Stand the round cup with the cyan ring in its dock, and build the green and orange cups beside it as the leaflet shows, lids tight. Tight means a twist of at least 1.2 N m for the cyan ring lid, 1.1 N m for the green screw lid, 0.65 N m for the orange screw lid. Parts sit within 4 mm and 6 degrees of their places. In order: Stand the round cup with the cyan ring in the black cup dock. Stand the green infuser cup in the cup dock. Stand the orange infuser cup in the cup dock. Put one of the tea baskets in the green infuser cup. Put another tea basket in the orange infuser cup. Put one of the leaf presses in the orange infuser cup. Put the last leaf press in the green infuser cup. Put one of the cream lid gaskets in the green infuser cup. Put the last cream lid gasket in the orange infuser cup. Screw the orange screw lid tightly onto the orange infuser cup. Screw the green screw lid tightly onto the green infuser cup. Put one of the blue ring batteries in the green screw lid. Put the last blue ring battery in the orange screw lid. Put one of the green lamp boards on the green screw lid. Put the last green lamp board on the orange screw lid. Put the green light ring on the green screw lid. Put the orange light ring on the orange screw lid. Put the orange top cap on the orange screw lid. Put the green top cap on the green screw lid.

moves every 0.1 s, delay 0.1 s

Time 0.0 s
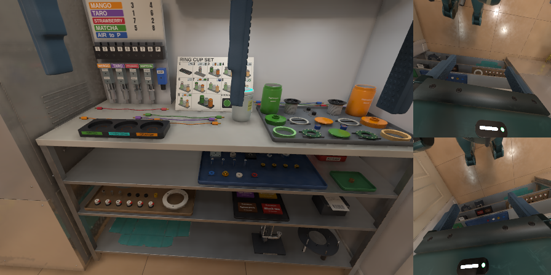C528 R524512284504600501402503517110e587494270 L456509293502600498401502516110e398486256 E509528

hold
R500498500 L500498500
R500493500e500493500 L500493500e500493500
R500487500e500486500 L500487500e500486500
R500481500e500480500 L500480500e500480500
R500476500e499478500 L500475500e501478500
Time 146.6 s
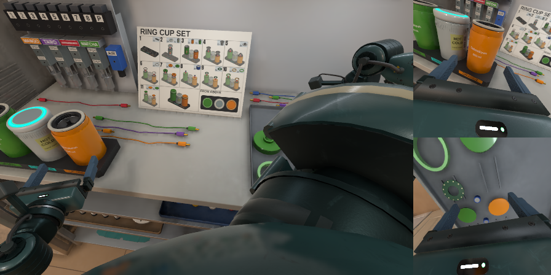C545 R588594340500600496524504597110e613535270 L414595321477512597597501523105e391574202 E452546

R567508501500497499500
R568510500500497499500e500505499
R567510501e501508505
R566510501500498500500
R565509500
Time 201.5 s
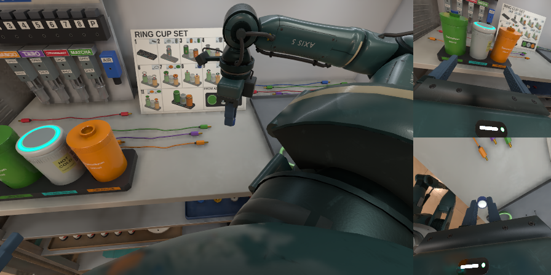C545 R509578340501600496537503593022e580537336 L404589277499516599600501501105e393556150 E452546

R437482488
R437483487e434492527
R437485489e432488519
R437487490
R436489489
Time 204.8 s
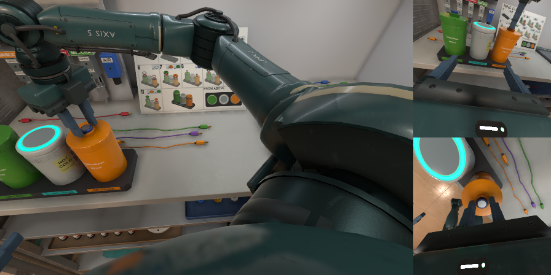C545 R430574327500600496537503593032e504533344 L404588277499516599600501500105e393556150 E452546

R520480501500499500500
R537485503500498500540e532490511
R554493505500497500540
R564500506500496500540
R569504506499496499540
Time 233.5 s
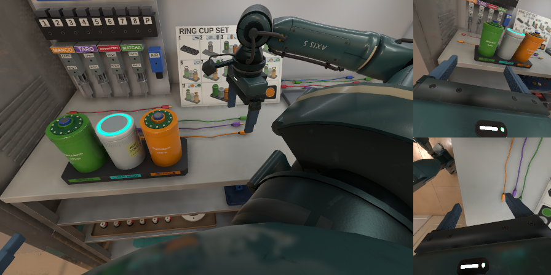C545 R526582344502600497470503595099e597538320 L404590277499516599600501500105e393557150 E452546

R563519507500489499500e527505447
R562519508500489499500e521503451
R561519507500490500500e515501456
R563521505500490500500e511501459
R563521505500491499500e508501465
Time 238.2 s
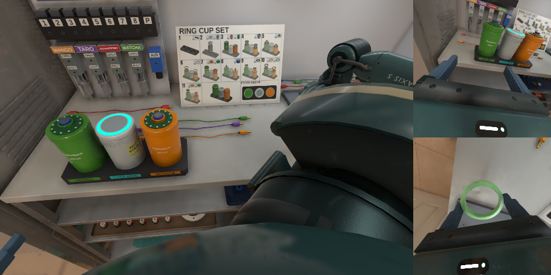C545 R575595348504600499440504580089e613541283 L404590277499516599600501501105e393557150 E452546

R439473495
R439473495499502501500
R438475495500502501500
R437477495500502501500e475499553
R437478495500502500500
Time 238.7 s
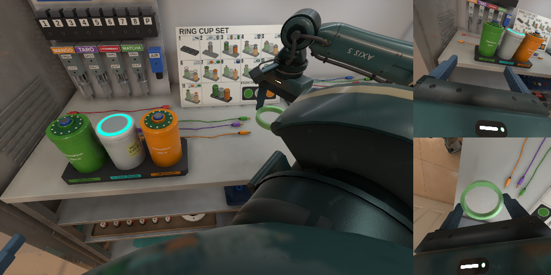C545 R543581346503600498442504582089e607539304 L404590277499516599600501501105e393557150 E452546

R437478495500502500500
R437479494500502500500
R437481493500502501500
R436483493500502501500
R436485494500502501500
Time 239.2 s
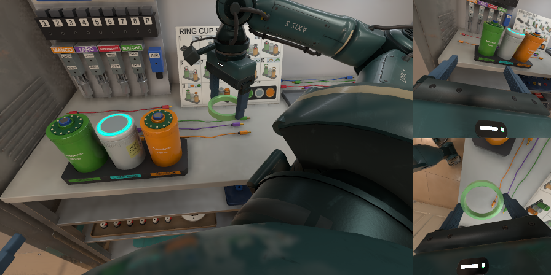C545 R510571343504600498445504584089e585537333 L404590277499516599600501501105e393557150 E452546

R435488493500502501500e437488531
R436491492500502500500
R436492493500502500500
R435494493500502501500
R434496494500502501500
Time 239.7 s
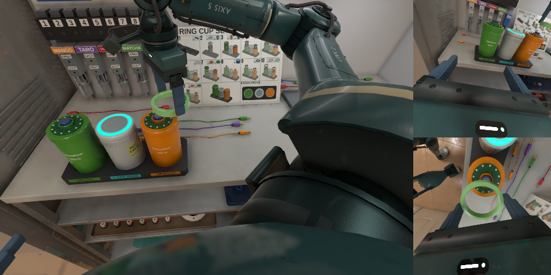C545 R476565339504600497449504586089e552532348 L404590277499516599600501501105e393557150 E452546

R434499494
R434502494501501501500
R434504494501502501500
R434507494
R436509494
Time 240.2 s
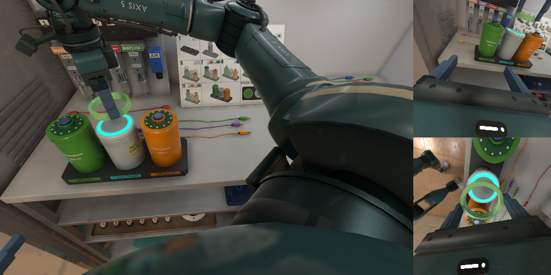C545 R438565335504600497452504587089e511529346 L404590277499516599600501501105e393557150 E452546

R442510496500501501500
R451509497
R464507499
R477505500
R489503502
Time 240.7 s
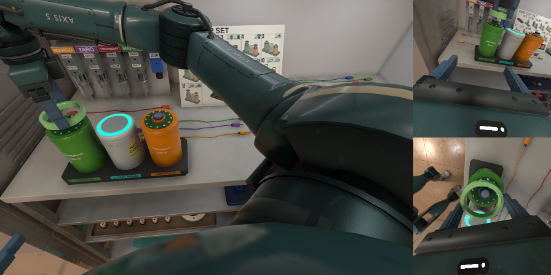C545 R416569333503600497453504588089e492529336 L404590277499516599600501501105e393557150 E452546

hold
hold
hold
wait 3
R500506502
R499511503
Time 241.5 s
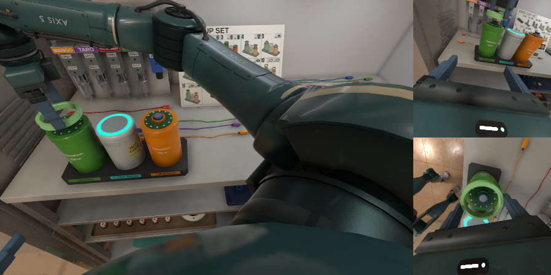C545 R415570333503600497452504588089e489529334 L404590277499516599600501500105e393557150 E452546

R499513503
R499511501
R500510500
R500508501
R500505501
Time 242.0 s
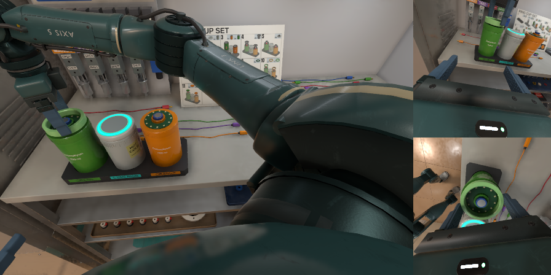C545 R414576334503600497452504588089e489532335 L404590277499516599600501500105e393557150 E452546

hold
R500502500
R500502500500500500500
hold
R500502500500500500514
R500502500500500500509
hold
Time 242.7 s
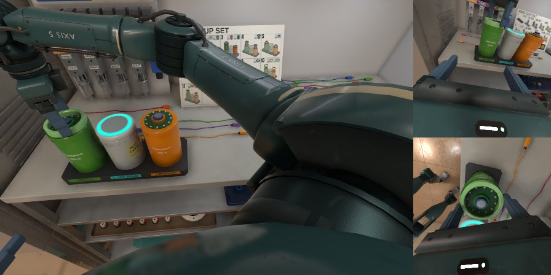C545 R414576334503600498452503588096e489532335 L404590277499516599600501500105e393557150 E452546

hold
R500497500
R500487500
R501475500
R501472500
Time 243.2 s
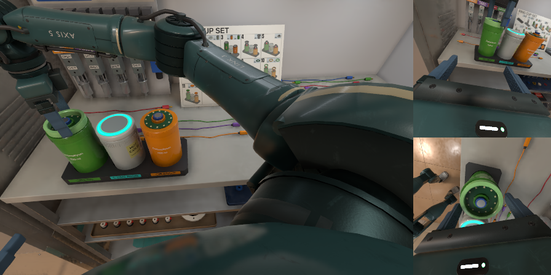C545 R414573334503600497452504588098e489530334 L404590277499516599600501500105e393557150 E452546

R501476500
R500487500
hold
hold
hold
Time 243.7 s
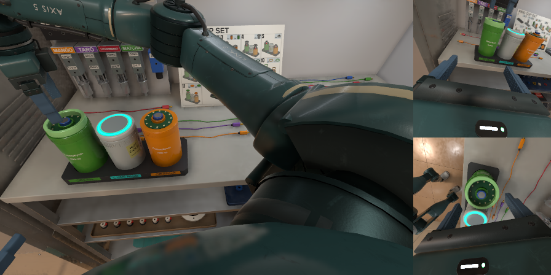C545 R415565334503600497452503588098e489527334 L404590277499516599600501500105e393557150 E452546

B499497500
B496493500
B493488500
B491483500
B489478500
B487474500
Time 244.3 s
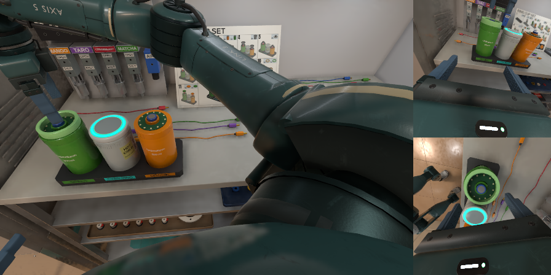C545 R415565335503600498452503588098e489527334 L404590277499516599600501500105e393557150 E452546

B485470499
B483467499
B482465500
B481463500
B480462500
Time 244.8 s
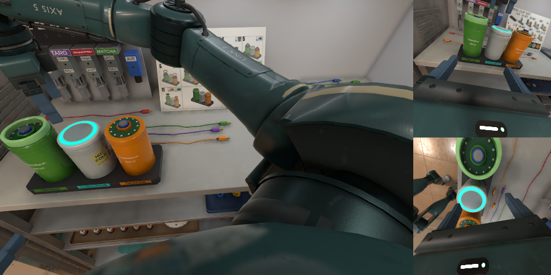C545 R415565335503600498452503588098e491527334 L404590277499516599600501500105e395557151 E452546

B480462500
B480462500
B481462499
B481464499
B483467500
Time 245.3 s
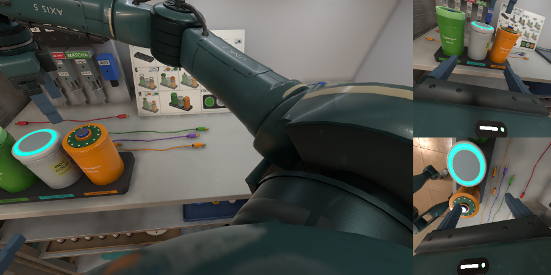C545 R415565335503600498452503588098e489527334 L404590277499516599600501501105e393557150 E452546

B484469500
B486473500
B488477500
B490481500
B493485500
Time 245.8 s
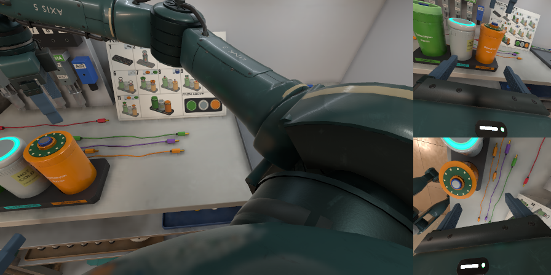C545 R415565334503600497452503588098e489527333 L403590277499516599600501501105e393557150 E452546

B495490500
hold
hold
hold
hold
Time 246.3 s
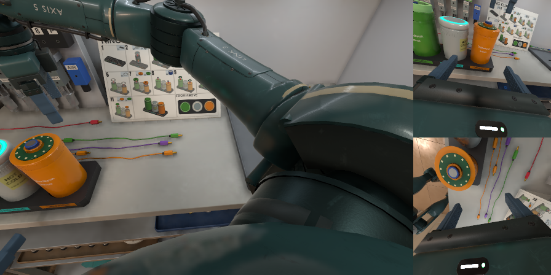C545 R415565335503600498452503588098e489527334 L404590277499516599600501501105e393557150 E452546

hold
hold
hold
R515503501
R531506501500501500500
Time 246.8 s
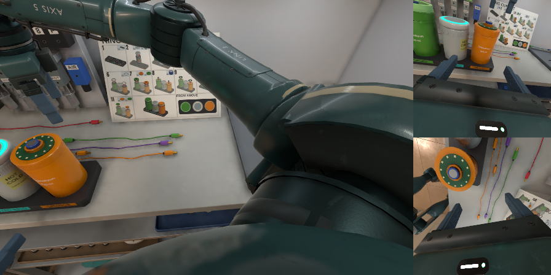C545 R415565334503600498452503588098e489527334 L404590277499516599600501500105e393557150 E452546

R548508502500502500500
R557509501500502500500
R562510501499502500500
R564510501499503499500
R566512501499503499500
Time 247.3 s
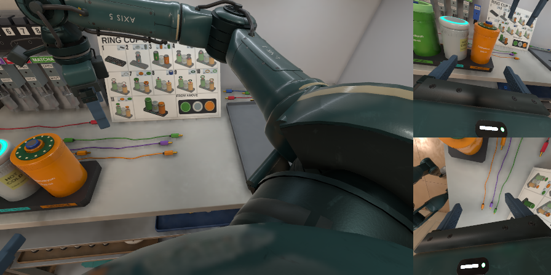C545 R442570335502600498455503589098e512531346 L404590277499516599600501500105e393557150 E452546

R567513502500503499500
R568512503500504499500
R567511503499504499500
R567512503499504499500
R567514502500504499500
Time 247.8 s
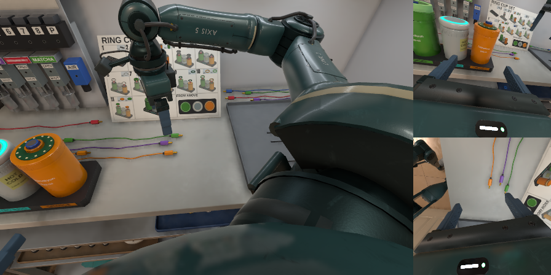C545 R476576336502600497461503592098e546536350 L404590277499516599600501500105e393557150 E452546

R566514501500504500500
R565514501499504500500
R565513502499504499500
R564512503500504499500
R564511503500504499500e556498448
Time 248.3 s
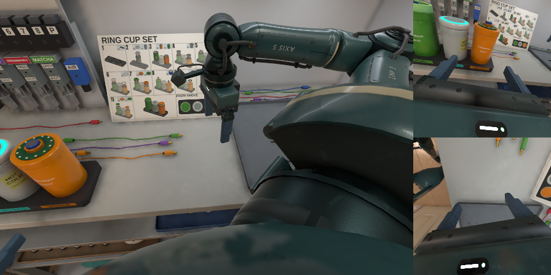C545 R510583337502600497468503595098e582538335 L404590277499516599600501500105e393557150 E452546

R565511503500504499500e550499441
R566511503500505500500e542498436
R567511503500505499500e536498434
R567511502500504499500e527500436
R566512501500504500500
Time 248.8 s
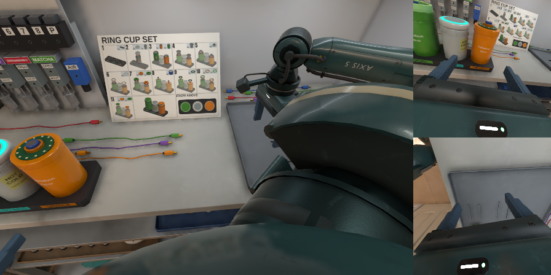C545 R544589338502600497476503597098e607536303 L404590277499516599600501500105e393557150 E452546

R566512503500505500500
R567511504500504499500
R565510504500504499500e503502464
R565511503500504499500e502504468
R563511502500504499500e500503477
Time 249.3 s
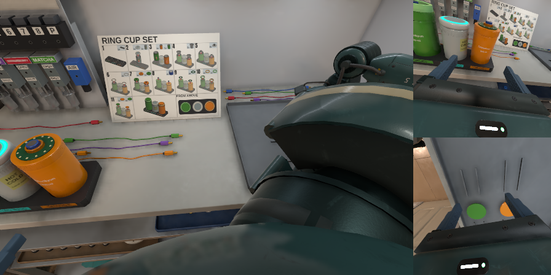C545 R579595340501600497483504599098e613536276 L404590277499516599600501500105e393557150 E452546

R563512502500504499500e500502483
R564512502500503500500e500504488
R564512501500503500500e500504493
R565512500500503499500e500505498
R564511499500503499500e500506503
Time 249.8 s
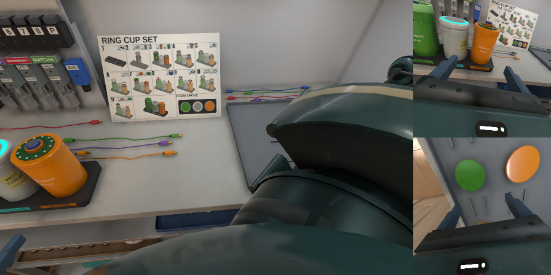C545 R612601340501600496489504599098e613538267 L404590277499516599600501500105e393557150 E452546

R564510500501503499500e500507508
R563510499e501507515
R556509498500501499500e500506516
R546508498500501499500e500506518
R533506499e500505516
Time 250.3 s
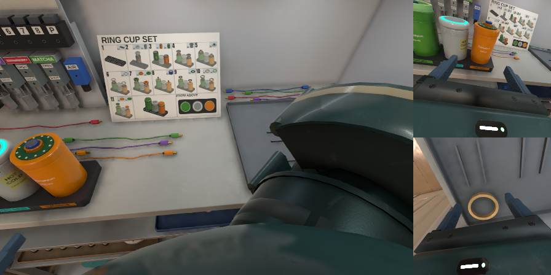C545 R644606338501600496493504600098e613541272 L404590277499516599600501500105e393557150 E452546

R522504500e500504513
R510502501
R503501501
hold
R500500501500500500500
hold
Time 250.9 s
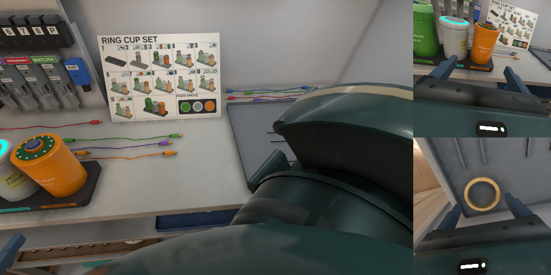C545 R652608338502600497494504600098e613543277 L404590277499516599600501500105e393557150 E452546

hold
hold
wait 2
R499511500
R498521500
R499523500
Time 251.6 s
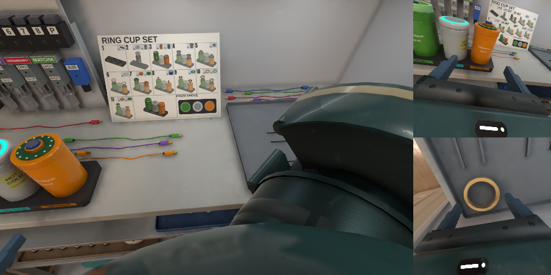C545 R652610338502600497493503600098e613544277 L404590277499516599600501500105e393557150 E452546

R500517500
R500509500
hold
hold
R500500500500500500481
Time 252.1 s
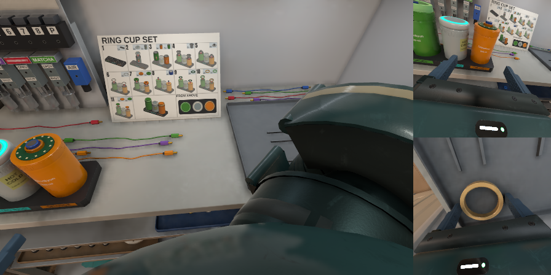C545 R652617338502600497494504600098e613547278 L404590277499516599600501500105e393557150 E452546

hold
hold
hold
R500498500
R500490500
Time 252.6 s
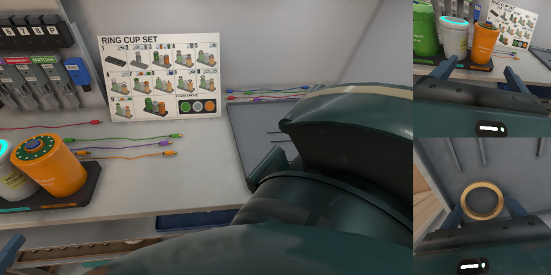C545 R652617338502600497494504600089e613547278 L404590277499516599600501500105e393557150 E452546

R500482499
R500481499
R500484499
R500491500
hold
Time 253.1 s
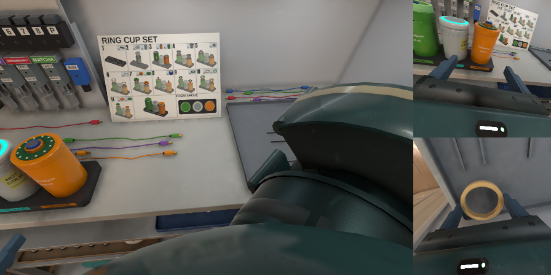C545 R652609338502600497493504600089e613543277 L404590277499516599600501501105e393557150 E452546

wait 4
R499500500
hold
R500500499
hold
hold
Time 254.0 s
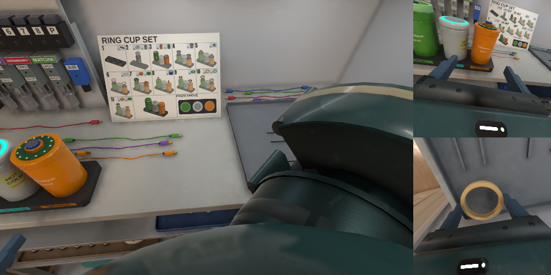C545 R651609338502600497494504600089e613543277 L404590277499516599600501500105e393557150 E452546

R486497501e500501491
R471493502
R454490503
R444488504
R437487503e500491486
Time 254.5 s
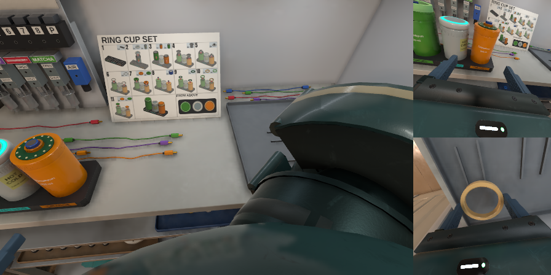C545 R638606339502600497494503600089e613541271 L404590277499516599600501501105e393557150 E452546

R436487502e500494489
R436488501e500495494
R437488501e500495500
R436487501e500496506
R435487501e501497510
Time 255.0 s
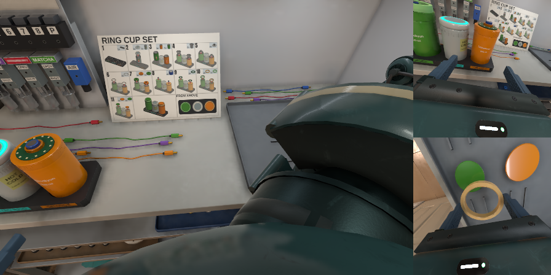C545 R602599340502600497494503600089e613537267 L404590277499516599600501501105e393557150 E452546

R435487499e500496517
R435488498e500497522
R435488496e500498525
R436487494e498500532
R436486494e495500540
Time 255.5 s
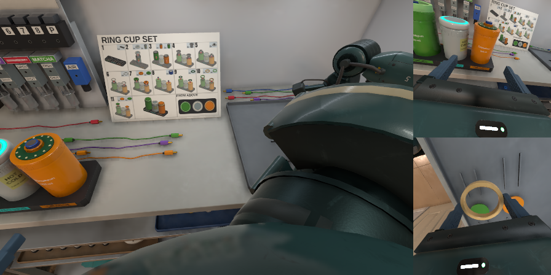C545 R571593339502600497494503600089e613535276 L404590277499516599600501501105e393557150 E452546

R436487494e491500548
R435488493e487502554
R435487492
R436486491
R436485490
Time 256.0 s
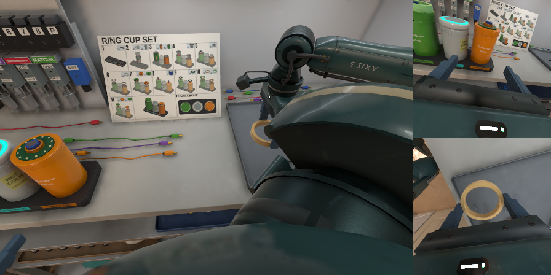C545 R538586335502600497493503600089e608536301 L404590277499516599600501501105e393557150 E452546

R437485491
R436485492
R437487491
R437487490
R437486490
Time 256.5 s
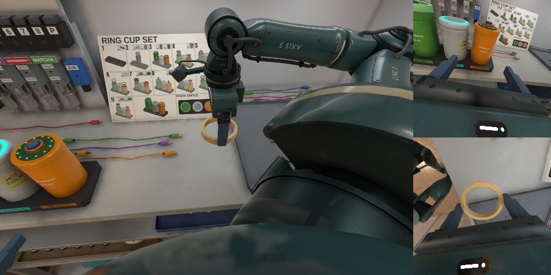C545 R501578330502600497494504600089e576538339 L404590277499516599600501501105e393557150 E452546

R436485491e428496531
R436486491e430493522
R437486490e431490514
R437487489
R435488489
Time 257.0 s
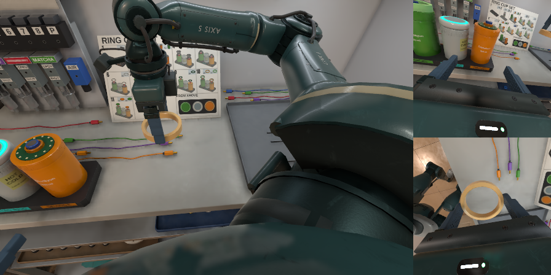C545 R472571326503600496494504600089e545535350 L404590277499516599600501501105e393557150 E452546

R435490490e437485494
R435491491e440481488
R434493491e442485483
R434496489
R434500490
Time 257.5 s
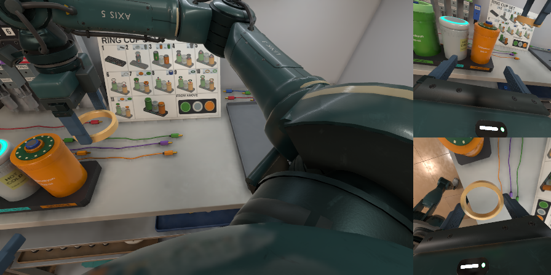C545 R437566320503600496494504600089e511528346 L404590277499516599600501501105e393557150 E452546

R437503491
R445506493
R455507495
R468507498
R478506499
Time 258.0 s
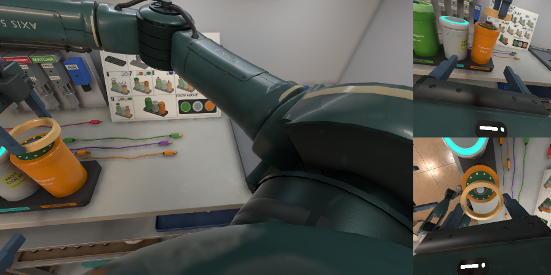C545 R409568316503600496494504600089e485527330 L404590277499516599600501501105e393557150 E452546

R489503501
hold
R500500502
hold
hold
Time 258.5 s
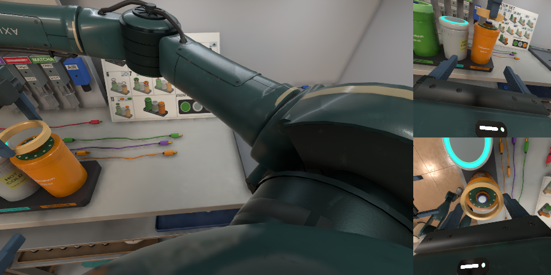C545 R405569316502600497494504600089e480527326 L404590277499516599600501500105e393557150 E452546

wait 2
R501506500
R501512501
R501515501
R500512500
R500510499
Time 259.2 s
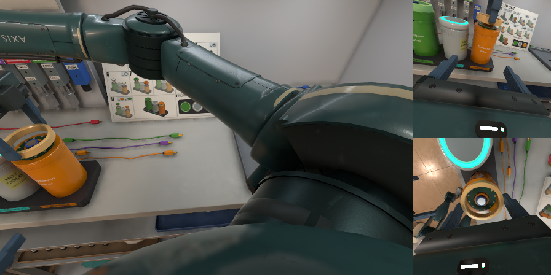C545 R406574316502600496494504600089e481530327 L404590277499516599600501500105e393557150 E452546

R500509499
R500506500
hold
hold
R500503500500500500514
